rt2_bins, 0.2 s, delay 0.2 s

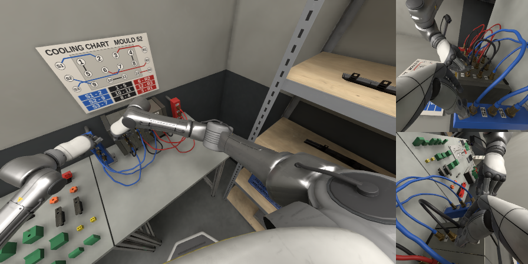R 686 191 191, 44 13 -89, -26 96 1, 0, tips 18 39 123, 19 61 124, 7 49 68, -11 47 61. L 648 317 223, 73 10 -67, -36 90 -26, 7, tips 17 -34 122, 18 -68 124, 7 -47 80, -11 -43 71. Base. Camera 132 -22 713, 65 -22 -73, -32 -95 0

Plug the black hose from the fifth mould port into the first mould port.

0 129 128 129 128 128 128 255 128 129 127 129 126 127 128 128 128 128 128 128 128 128 128 128 128 128 239 128 128 128 128 128 128 128 128 128 128 128 128 128 128 128
